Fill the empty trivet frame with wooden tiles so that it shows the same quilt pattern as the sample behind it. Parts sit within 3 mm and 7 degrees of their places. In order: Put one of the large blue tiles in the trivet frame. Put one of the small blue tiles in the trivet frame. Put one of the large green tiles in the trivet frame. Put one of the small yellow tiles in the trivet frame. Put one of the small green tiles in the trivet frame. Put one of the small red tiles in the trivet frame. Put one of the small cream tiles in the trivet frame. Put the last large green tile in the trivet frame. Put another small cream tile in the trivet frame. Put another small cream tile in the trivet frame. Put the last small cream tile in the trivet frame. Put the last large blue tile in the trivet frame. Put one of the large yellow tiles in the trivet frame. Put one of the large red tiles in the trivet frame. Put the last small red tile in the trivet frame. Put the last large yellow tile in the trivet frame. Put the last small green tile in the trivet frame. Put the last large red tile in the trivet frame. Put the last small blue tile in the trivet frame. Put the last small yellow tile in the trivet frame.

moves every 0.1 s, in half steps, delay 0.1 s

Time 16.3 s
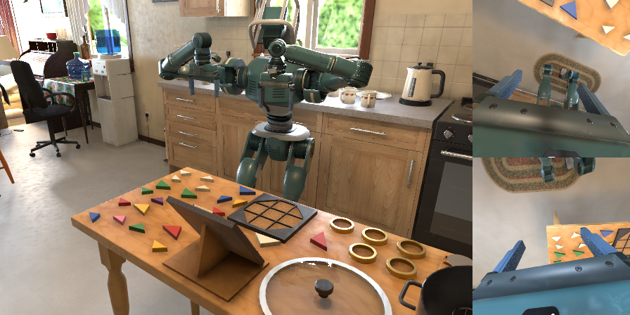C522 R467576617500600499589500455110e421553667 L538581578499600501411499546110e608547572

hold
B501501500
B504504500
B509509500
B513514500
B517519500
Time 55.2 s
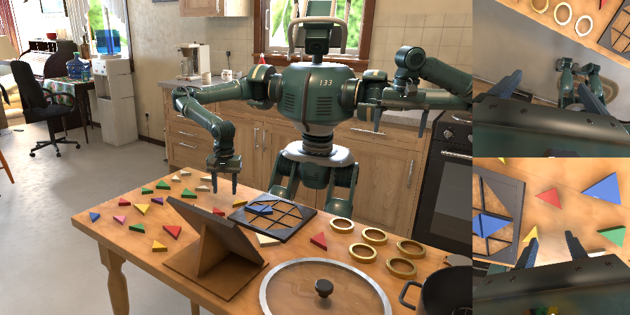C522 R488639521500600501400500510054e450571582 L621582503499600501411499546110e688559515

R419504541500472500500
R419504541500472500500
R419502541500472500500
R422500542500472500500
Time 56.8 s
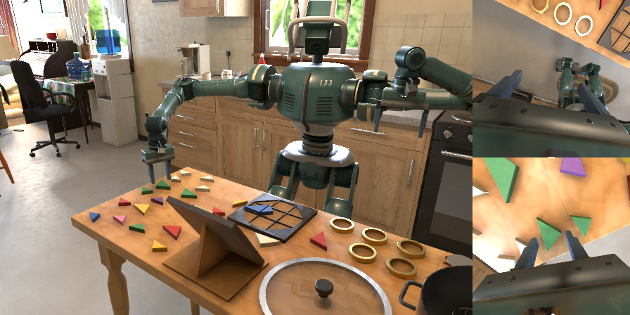C522 R428644553500600500419500441054e446569624 L622582503499600501411499546110e687559515

R502520499
R500512497
R500508500
hold
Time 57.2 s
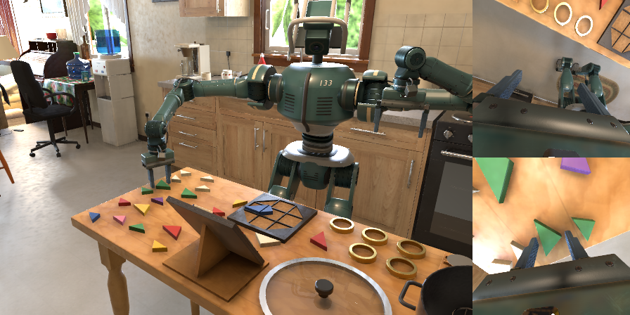C522 R428647552499600500419500441054e445569623 L622582503499600501411499546110e687559515

hold
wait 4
R500500500500500500497
hold
R500500500500500500497
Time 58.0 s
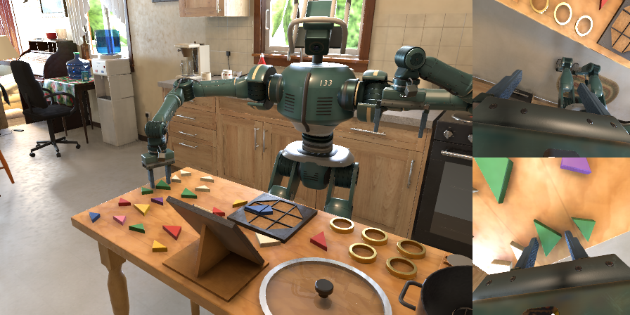C522 R428648552499600500419500441051e445569623 L622582503499600501411499546110e687559515

hold
R500500500500500500497
hold
R500500500500500500497
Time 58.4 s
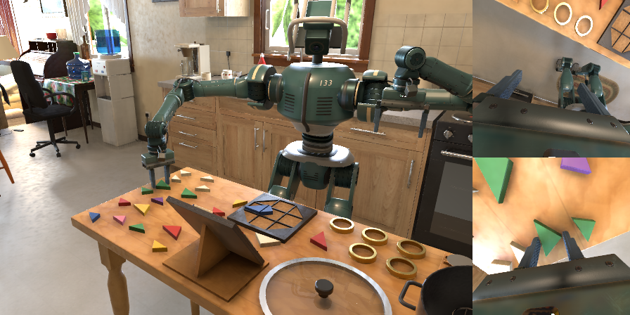C522 R428648552499600500419500441045e445569623 L622582503499600501411499546110e687559515

hold
R500500500500500500497
hold
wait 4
R500482500e501506504 Le496508495
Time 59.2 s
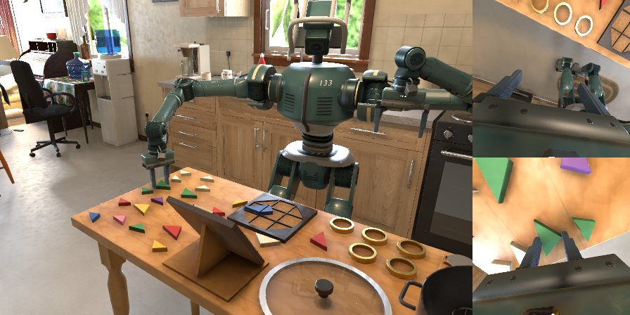C522 R428648552499600500419500441041e445569623 L622582503499600501411499546110e687559515

R502466499
R512462495
R525468489500502500500
R541480483502506499500
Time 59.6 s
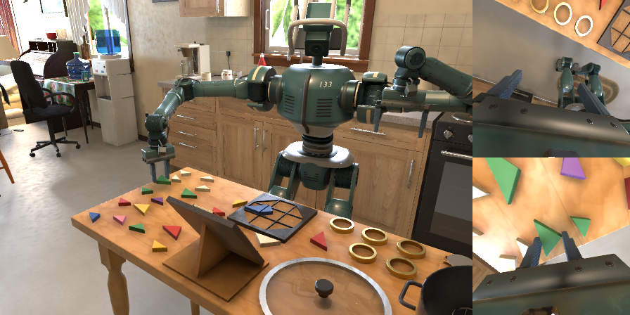C522 R429641551499600500419499441041e446569624 L621582503499600501411499546110e687560514

R555488478502508499500
R570494471500508500500
R579500466500508500500
R582504463500510500500
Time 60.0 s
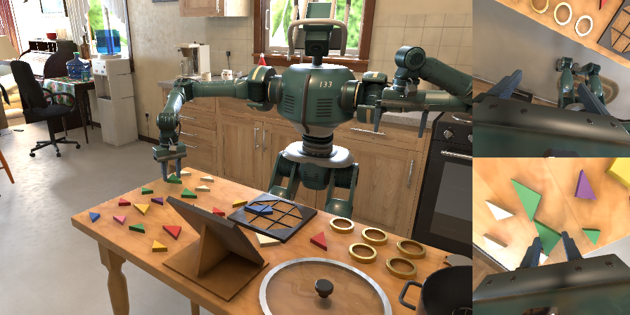C522 R442639546499600500416500446041e445569621 L622582503499600501411499546110e687560514

R582504463500510500500
R583502464500510500500e499502450
R585500463500510500500
R583498462500510500500
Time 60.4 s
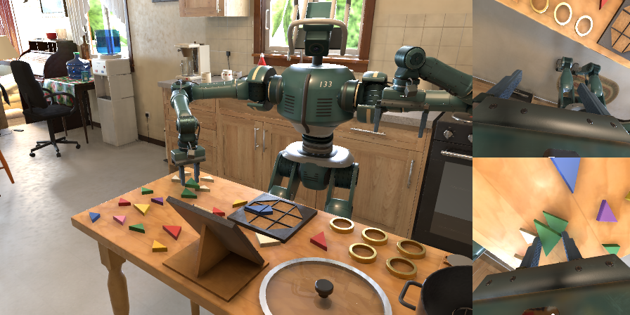C522 R460639538499600501412500452041e445570612 L621582503499600501411499546110e687560514

R582498463499510498500e505500439
R584500466499510498500
R586500467500510500500
R584500466502508499500
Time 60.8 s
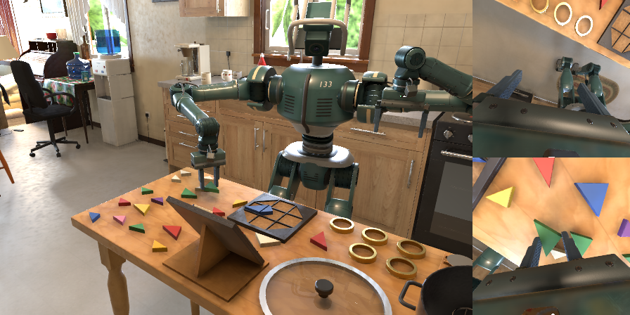C522 R478639530499600500409499459041e446570599 L622582503499600501411499546110e687560514

R580500464502510499500
R585500463500510500500
R585500463499510498500e532502424
R585498463499510498500
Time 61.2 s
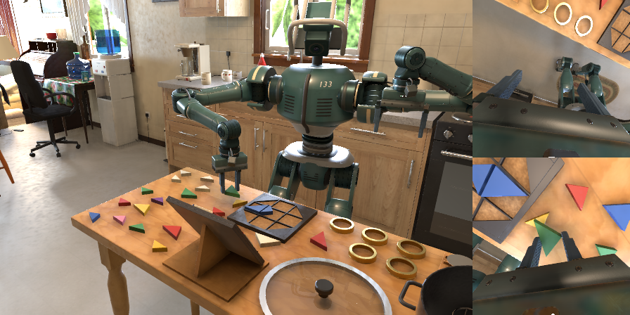C522 R496639522499600501406500466041e450572583 L621582503499600501411499546110e687560514

R585498463500510500500
R583498464500510500500
R582500466500510500500
R583500464499508498500
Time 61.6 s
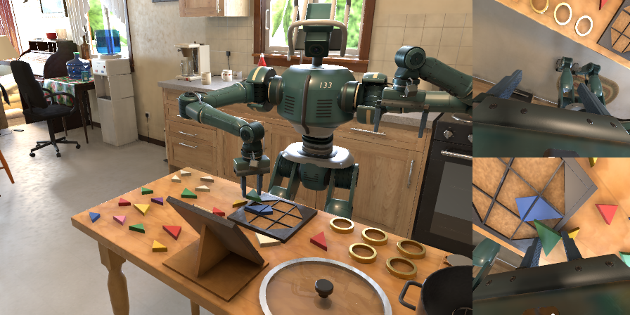C522 R514639514500600501404500474041e459573566 L621582503499600501411499546110e687560514

R583500464499508498500
R582498466500510500500
R580496467498510501500
R571500469497508500500
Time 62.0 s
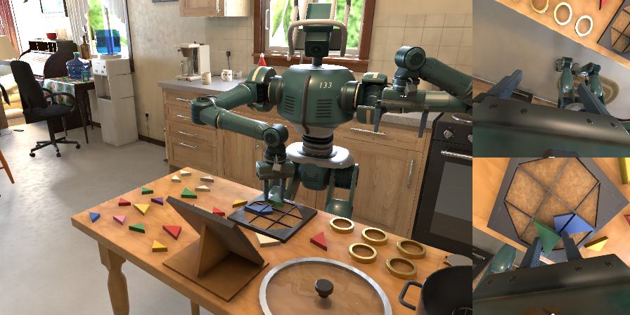C522 R532639506500600502402500480041e472575553 L622582503499600501411499546110e687560514

R561504473499508498500
R544510480
R531514486500504500500
R516518491
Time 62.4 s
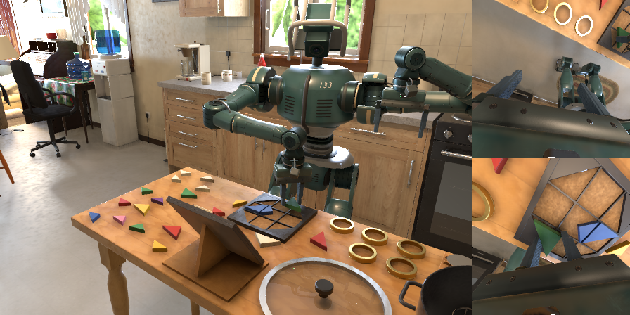C522 R544640501500600501401500485041e483576545 L622582503499600501411499546110e687560514

R505516496
R500512500
R500508500
R500504500
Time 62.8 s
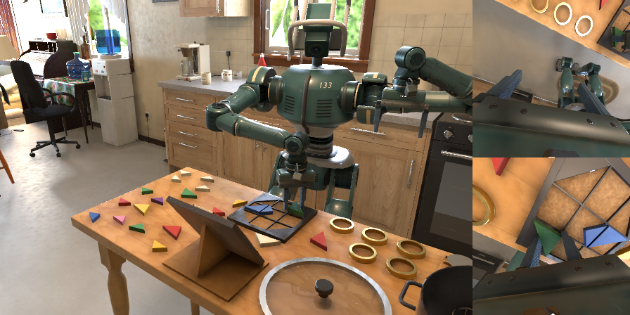C522 R545643500500600501401500486041e485578544 L621582503499600501411499546110e687560514

hold
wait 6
R502502499
R502502499500498500500
R500502500
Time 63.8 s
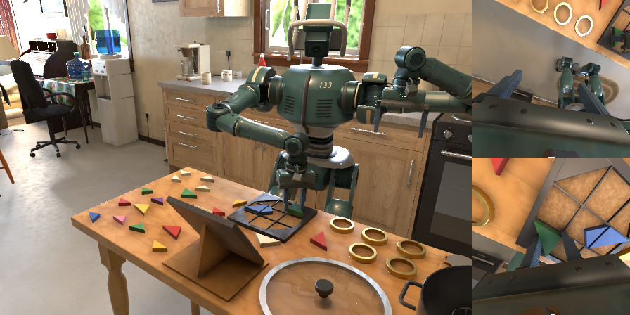C522 R546644500500600501401500486041e485578544 L622582503499600501411499546110e687560514

hold
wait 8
R500502500
R503502500500502500500
R503504500
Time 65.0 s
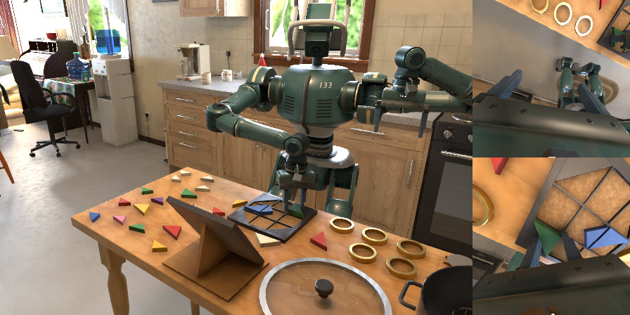C522 R545644500500600501401500485041e485579544 L622582503499600501411499546110e687560514

R501504502
R500506500
R500506500
R500506500
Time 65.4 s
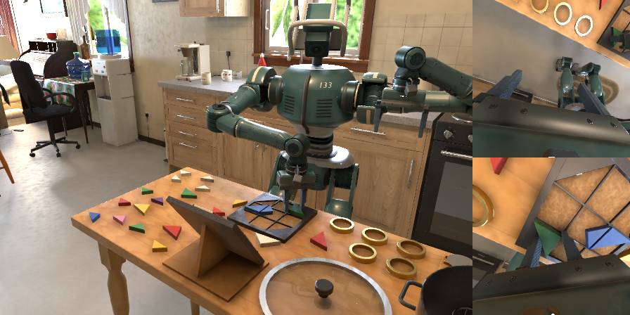C522 R546645500500600501401500486041e486579544 L621582503499600501411499546110e687560514

hold
hold
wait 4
R500500500500500500504
hold
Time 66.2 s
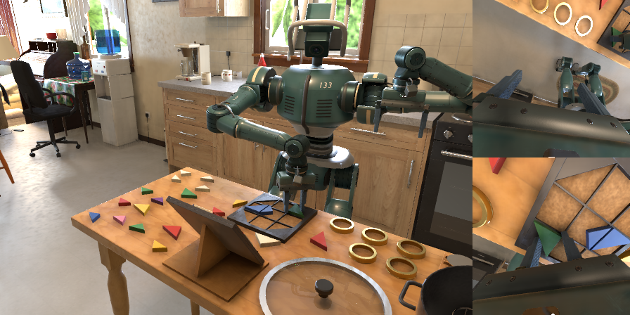C522 R546645500500600501401500486041e486579544 L622582503499600501411499546110e687560514

hold
hold
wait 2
R500486500
R498476501
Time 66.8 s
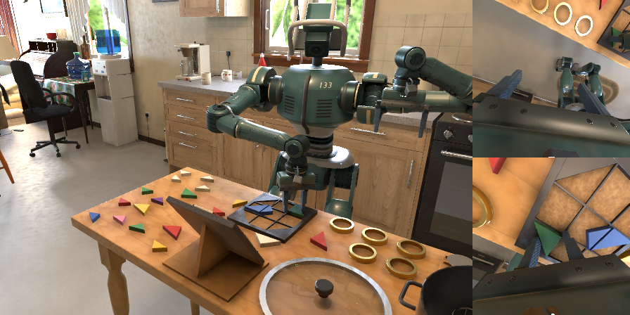C522 R546645500500600501401500486045e486579544 L622582503499600501411499546110e687560514

R494474502500504500500
R488480505500510500500
R479486510500518500500
R469492514500524500500
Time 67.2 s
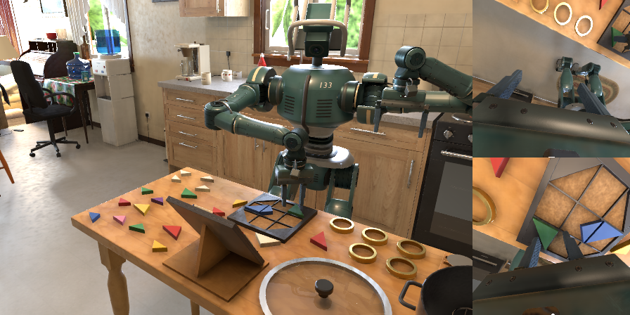C522 R544640501500600501400500491045e484577544 L622582503499600501411499546110e687560514

R461496516500530500500
R458498516500532500500
R455500518500534500500
R453502520500536500500
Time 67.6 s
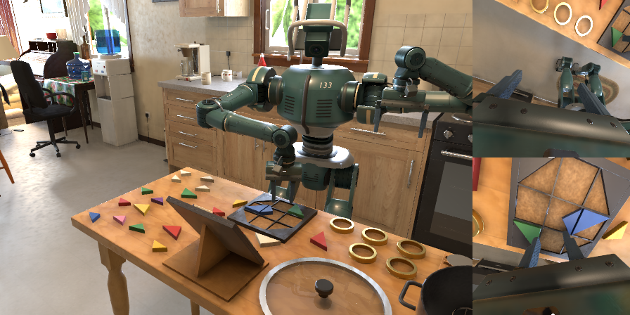C522 R535639505500600500401500514045e477576549 L622582503499600501411499546110e687560514

R453502520500536500500
R453502520501534502500
R452500518501534502500
R452500518500536500500
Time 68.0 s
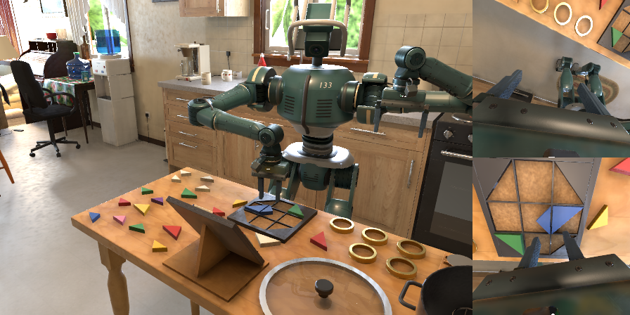C522 R525640509500600501408500539045e469577556 L622582503499600501411499546110e687560514

R453498520500536500500
R456498520500536500500e469492535
R456498520502536499500
R455498518502534499500
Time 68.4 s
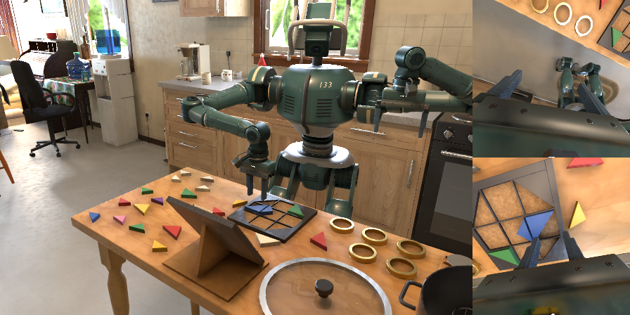C522 R515639514500600500422500563045e462576563 L622582503499600501411499546110e687560514

R453500520501534502500
R454502517501534502500
R459506514500532500500
R467510513500526500500
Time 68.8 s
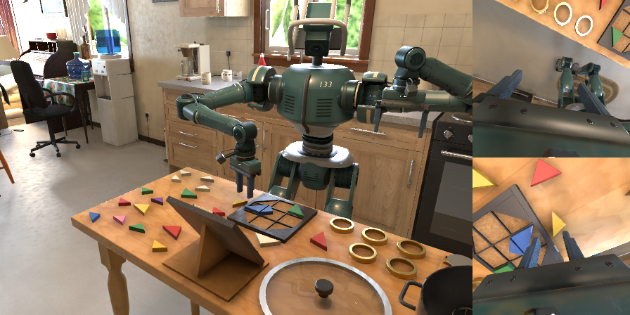C522 R506639518501600501441500581045e456576571 L622582503499600501411499546110e687560514

R475518511500520500500
R484524509500514500500
R491526505
R497526503
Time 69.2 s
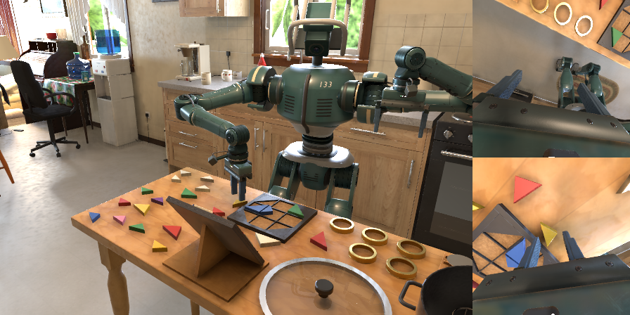C522 R501643520501600500453500588045e453577577 L622582503499600501411499546110e687560514

R500520500
R500514500
hold
R500502500
